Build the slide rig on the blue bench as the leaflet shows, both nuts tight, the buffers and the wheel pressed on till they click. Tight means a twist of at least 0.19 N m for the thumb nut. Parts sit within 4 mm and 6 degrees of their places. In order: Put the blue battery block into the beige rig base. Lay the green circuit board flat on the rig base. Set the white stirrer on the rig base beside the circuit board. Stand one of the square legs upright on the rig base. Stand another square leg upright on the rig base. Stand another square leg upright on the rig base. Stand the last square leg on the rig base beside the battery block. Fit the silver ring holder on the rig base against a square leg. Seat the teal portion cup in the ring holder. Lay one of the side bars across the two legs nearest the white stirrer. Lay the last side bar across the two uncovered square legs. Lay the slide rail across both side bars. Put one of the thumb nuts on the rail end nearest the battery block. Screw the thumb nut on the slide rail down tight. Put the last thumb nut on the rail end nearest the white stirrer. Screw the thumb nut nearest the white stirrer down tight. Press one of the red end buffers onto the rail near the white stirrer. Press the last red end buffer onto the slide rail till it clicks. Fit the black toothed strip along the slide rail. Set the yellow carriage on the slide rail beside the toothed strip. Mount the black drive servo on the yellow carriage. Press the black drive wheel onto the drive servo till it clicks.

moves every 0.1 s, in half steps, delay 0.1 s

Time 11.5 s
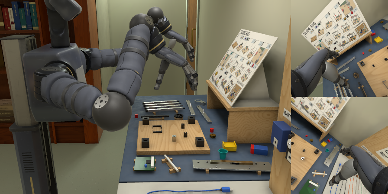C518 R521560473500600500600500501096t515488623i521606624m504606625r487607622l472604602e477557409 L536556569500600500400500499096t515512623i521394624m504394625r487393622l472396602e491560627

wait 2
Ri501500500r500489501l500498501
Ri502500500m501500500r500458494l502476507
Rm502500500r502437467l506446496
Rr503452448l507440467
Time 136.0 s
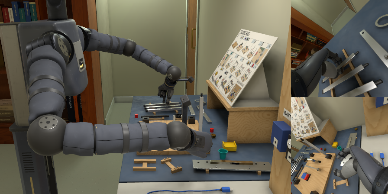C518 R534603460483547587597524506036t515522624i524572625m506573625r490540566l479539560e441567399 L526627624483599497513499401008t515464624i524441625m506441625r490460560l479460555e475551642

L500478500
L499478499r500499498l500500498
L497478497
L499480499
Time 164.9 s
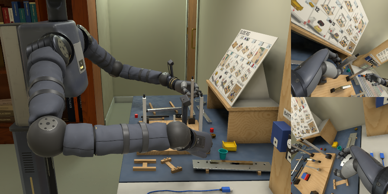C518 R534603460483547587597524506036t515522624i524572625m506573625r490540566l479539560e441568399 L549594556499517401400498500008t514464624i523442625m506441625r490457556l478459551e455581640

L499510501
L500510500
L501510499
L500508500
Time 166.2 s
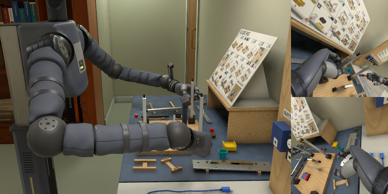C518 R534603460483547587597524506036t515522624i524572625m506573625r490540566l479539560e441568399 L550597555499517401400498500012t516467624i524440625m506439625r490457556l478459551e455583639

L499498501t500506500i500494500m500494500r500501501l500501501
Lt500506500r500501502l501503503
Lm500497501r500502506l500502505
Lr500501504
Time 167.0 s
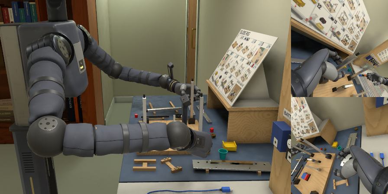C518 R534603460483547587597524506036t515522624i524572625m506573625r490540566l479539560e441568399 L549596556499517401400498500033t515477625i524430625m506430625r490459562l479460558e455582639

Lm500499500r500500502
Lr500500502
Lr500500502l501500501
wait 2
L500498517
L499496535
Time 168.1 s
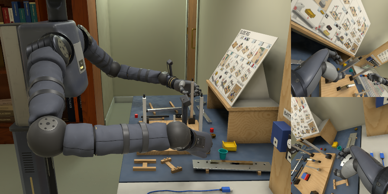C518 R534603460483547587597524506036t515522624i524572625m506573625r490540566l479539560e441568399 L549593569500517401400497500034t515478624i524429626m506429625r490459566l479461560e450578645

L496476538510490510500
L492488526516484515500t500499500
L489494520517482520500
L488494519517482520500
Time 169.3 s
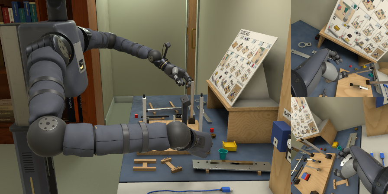C518 R534603460483547587597524506036t515522624i524572625m506573625r490540566l479539560e441568399 L544588585521551417414469460033t515477624i524429626m506430625r490459566l479461560e447543661

L490498519517482520500
L490496516516482518500
L490496516516482518500t500499500
L493494518519482518500
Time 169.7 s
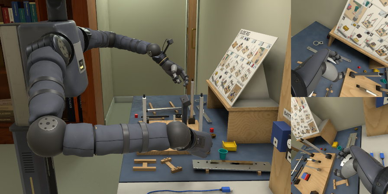C518 R534603460483547587597524506036t515522624i524572625m506573625r490540566l479539560e441568399 L542588590524564427426464444033t515477624i524430625m506430625r490459566l479461560e449541660

L492496517519482518500
L490500516517482520500
L489506511517482520500m500501500
L489514509517482520500
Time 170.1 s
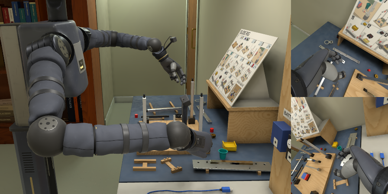C518 R534603460483547587597524506036t515522624i524572625m506573625r490540566l479539560e441568399 L540588594523576440440462429032t516476624i524430625m506430625r490459566l479461560e454540659

L490518504517482520500
L489518506517480520500
L489520506517482520500i500501500
L490520507517482520500
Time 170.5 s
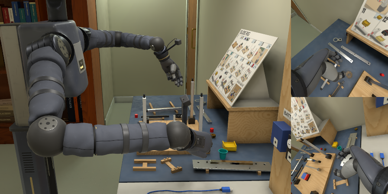C518 R534603460483547587597524506036t515522624i524572625m506573625r490540566l479539560e441568399 L537592596519586453457465417031t516476624i524430625m506430625r490459566l479461560e461541655

L492518509519482518500
L490518507519482518500
L490518507517482520500t499499500
L490518507517480520500
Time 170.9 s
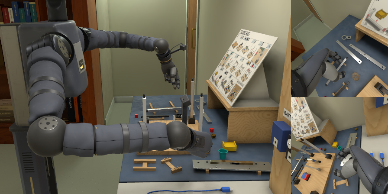C518 R534603460483547587597524506036t515522624i524572625m506573625r490540566l479539560e441568399 L535597598512594468473471408031t516476624i524431625m506430625r490459566l479461560e469542649

L489518509517480520500
L489520509517482520500
L489520509517482520500i500501500m500501500
L490518507517482520500e531498471
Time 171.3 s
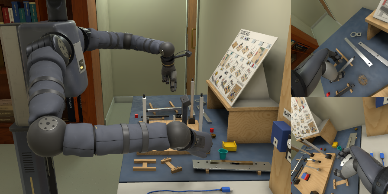C518 R534603460483547587597524506036t515522624i524572625m506573625r490540566l479539560e441568399 L532601601501598481491481402030t515475624i524431625m506431625r490459566l479461560e476543643

L490518507517482520500e532488470
L493518507517482517500e533482468
L493524507517482517500t500499500e531486468
L494530509513484515500e528492468
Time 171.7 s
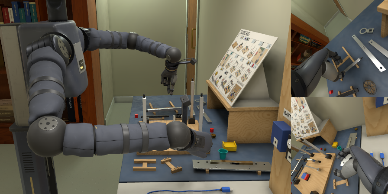C518 R534603460483547587597524506036t515522624i524572625m506573625r490540566l479539560e441568399 L530605603489599493506493400029t515475624i524432625m506431625r490459566l479461560e483541637

L497540506509490511500t500497500i500502500m500502500e521498473
L499552504504496504500t501492498i500504499m500504499r500500499l500500498e514504480
L497550503t500497500i500502500m500501500r500501500l500500499e510504487
L497538500t500501500i500499500l500500501
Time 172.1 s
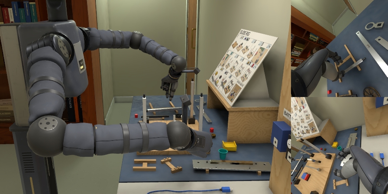C518 R534603460483547587597524506036t515522624i524572625m506573625r490540566l479539560e441568399 L529615604483598498513500401021t515470624i524434625m506434625r490459565l479461559e487541632

L499520499r500500501l500500501
Li500499500
hold
L500500500
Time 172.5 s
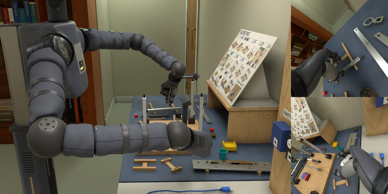C518 R534603460483547587597524506036t515522624i524572625m506573625r490540566l479539560e441568399 L529619604483599497513500401025t515473624i524433625m506433625r490460566l479461560e487542632

hold
L500504500
L500508500
L500514500
L500520497
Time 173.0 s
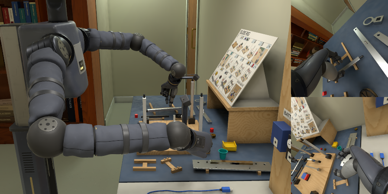C518 R534603460483547587597524506036t515522624i524572625m506573625r490540566l479539560e441568399 L529621604483599497513500401025t515473624i524433625m506433625r490460566l479461560e487543631

L500522497
L500520500
L499520501
L500518500
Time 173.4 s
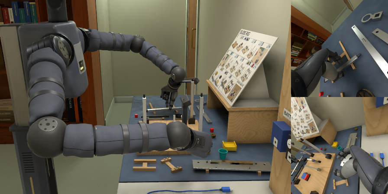C518 R534603460483547587597524506036t515522624i524572625m506573625r490540566l479539560e441568399 L529625604483598497513500401025t515473624i524433625m506433625r490460566l479461560e487546630

L500514500
L499508499
L499504499
hold
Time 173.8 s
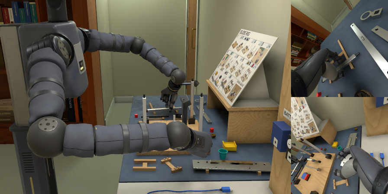C518 R534603460483547587597524506036t515522624i524572625m506573625r490540566l479539560e441568399 L528627604483599497513500401025t515473624i524433625m506433625r490460566l479461560e487547630

hold
Lt500497500i500504500m500504500
Lt500496500m500505500
Lt500496500i500505500m500505500
Lt500497500i500505500m500505500
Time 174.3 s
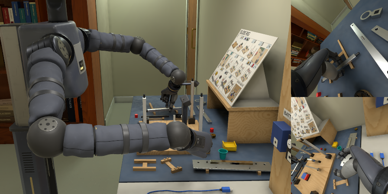C518 R534603460483547587597524506036t515522624i524572625m506573625r490540566l479539560e441568399 L528627604483599497513500401017t515469624i524437625m506438625r490460566l479461560e487547630

Lt500497500i500505500m500505500
Lt500497500i500505500m500505500
Lt500496500
Lt500497499i499501499m500502499
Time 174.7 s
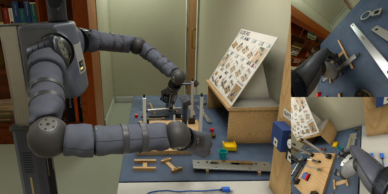C518 R534603460483547587597524506036t515522624i524572625m506573625r490540566l479539560e441568399 L528627604483599497513500401010t515467625i524442626m506442626r490460566l479461560e487547630

Lt501491497i499503498m500504497r500500498l500500498
Lt501486495i499506497m499506496r500500497
Li499506498r500500497l501500497
Lm499507497r500500497
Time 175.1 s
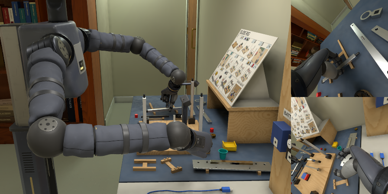C518 R534603460483547587597524506036t515522624i524572625m506573625r490540566l479539560e441568399 L529627604483599497513500401008t515465624i524442625m506442625r490460563l479461557e487547630

Li499506498r500500497l501499498
Li499507498r500500497l500500498
hold
Re501494504 L500498500r500499497l500500498
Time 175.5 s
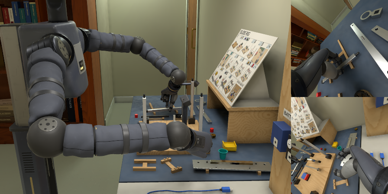C518 R534603460483547587597524506036t515522624i524572625m506573625r490540566l479539560e441568399 L528627604483599497513500401008t515466624i524442625m506443625r490460560l479461555e487547630

L500484500
L500468500r500499498l500499498
L499452501497504497500
L497440500493508493500r500499498l500499498
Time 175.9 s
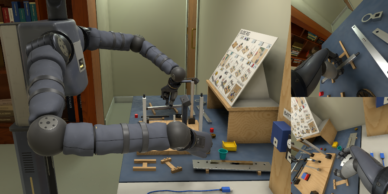C518 R534603460483547587597524506036t515522624i524572625m506573625r490540566l479539560e441568399 L529621604484599497512499401008t515466624i524442625m506443625r490459558l479460552e487543631

L499436499490512487500
L499440496486516483500
L497450492483518483500
L497460489483518483500e469474534
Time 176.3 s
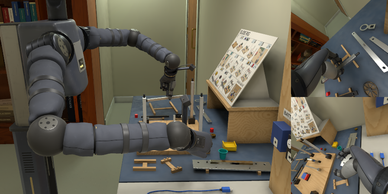C518 R534603460483547587597524506036t515522624i524572625m506573625r490540566l479539560e441568399 L529608602495599488500488401008t515466624i524443625m506443625r490458556l478459551e480537640

L497470489486518483500
L497478486486518483500
L497482483483518483500
L498480484483518483500
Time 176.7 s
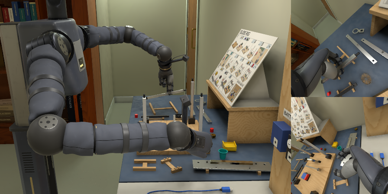C518 R534603460483547587597524506036t515522624i524572625m506573625r490540566l479539560e441567400 L528603599505597477484478404008t515466624i524443625m506443625r490458556l478459551e473534647

L498482484484516482500
L497484483484518482500
L496482485484518482500
L497482486484518482500
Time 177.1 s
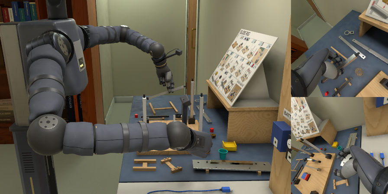C518 R534603460483547587597524506036t515522624i524572625m506573625r490540566l479539560e441567400 L528599595514592464468470410008t515466624i524443625m506443625r490458556l478459551e466533652

L496482485483518483500
L494482486483518483500
L496480485484518482500
L497482483484518482500
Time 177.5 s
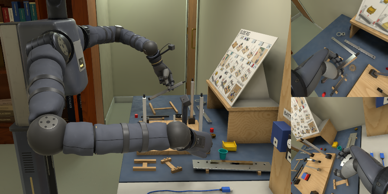C518 R534603460483547587597524506036t515522624i524572625m506573625r490540566l479539560e441567400 L528595591519586453454465418008t515466624i524443625m506443625r490458556l478459551e460533656

L498484484484518482500t500488496m500506498r499499500l500499500
L500484486483518483500
L498484487483518483500
L497484486484516482500
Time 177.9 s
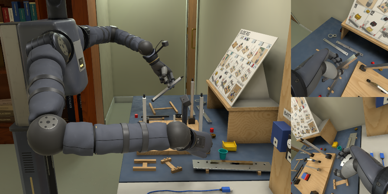C518 R534603460483547587597524506036t515522624i524572625m506573625r490540566l479539560e441567400 L528591587523575438437463432008t514465624i524443625m506442626r490457556l478458551e450534661

L495484482484516482500
L494484480484518482500
L493486479484518482500
L488492478483518483500
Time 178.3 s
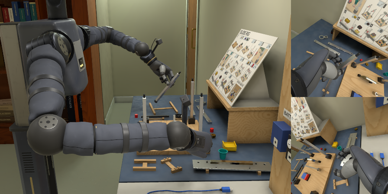C518 R534603460483547587597524506036t515522624i524572625m506573625r490540566l479539560e441567400 L526587582524564427424466445008t514465624i524443625m506442626r490457556l478458551e443535663

L488494475483518483500
L488494475484518482500
L490494473484518482500
L488494475484518482500
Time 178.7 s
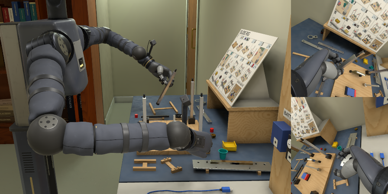C518 R534603460483547587597524506036t515522624i524572625m506573625r490540566l479539560e441567400 L524585576520552417413471461008t514465624i524443625m506442626r490457556l478458551e440536664

L490494476484516482500
L493496476483516483500
L493496473483518483500
L494492472484518482500
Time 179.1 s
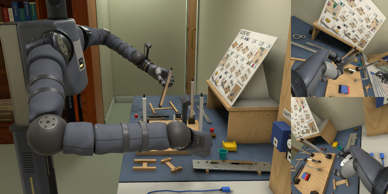C518 R534603460483547587597524506036t515522624i524572625m506573625r490540566l479539560e441567400 L522584570515538409405479476008t514465624i524443625m506442626r490457556l478458551e439539664

L493492473484518482500t502488496m500507496
L491494472484518482500
L491496472486518483500
L491496475484518485500
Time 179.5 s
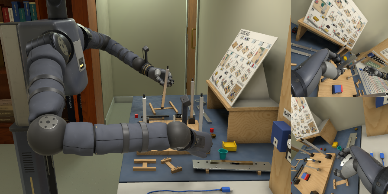C518 R534603460483547587597524506036t515522624i524572625m506573625r490540566l479539560e441567400 L520582563506527404401491491008t515466624i524443625m507443625r490457556l478458551e438548662

L488496475484516485500
L481496476486512486500
L462502482491508492500
L440508490
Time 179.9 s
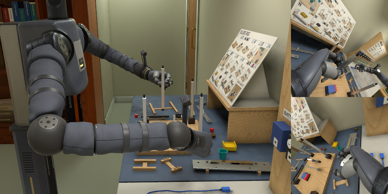C518 R534603460483547587597524506036t515522624i524572625m506573625r490540566l479539560e441567400 L516581559499517402400499501008t515466624i524443625m507443625r490457556l478458551e436557660

L432510495
L433510497
L443510498
L456512499500500500500
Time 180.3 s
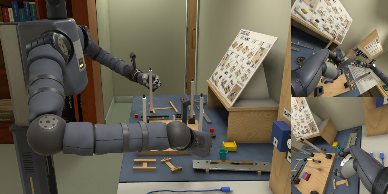C518 R534603460483547587597524506036t515522624i524572625m506573625r490540566l479539560e441567400 L502583558499517401400500501008t515466624i524443625m507443625r490457556l478458551e425560660

L473516499
L484516499
L494510500
hold
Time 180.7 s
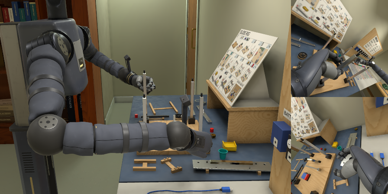C518 R534603460483547587597524506036t515522624i524572625m506573625r490540566l479539560e441567400 L497586557499517401400500501008t515466624i524443625m507443625r490457556l478458551e418562660

hold
hold
L500502500
L499504499
L499506499
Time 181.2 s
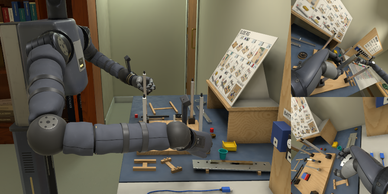C518 R534603460483547587597524506036t515522624i524572625m506573625r490540566l479539560e441567400 L497587557499517401400500501008t515466624i524443625m507443625r490457556l478458551e419562660

L500506497499498501500
L500506497
L500506497
L500508497
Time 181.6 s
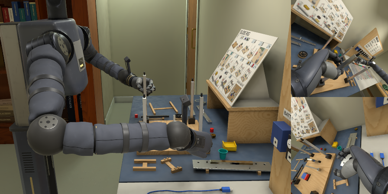C518 R534603460483547587597524506036t515522624i524572625m506573625r490540566l479539560e441567400 L497588557499516401400499500008t515466624i524443625m507443625r490457556l478458551e418564659

L500506497499498501500
L500504500
hold
hold
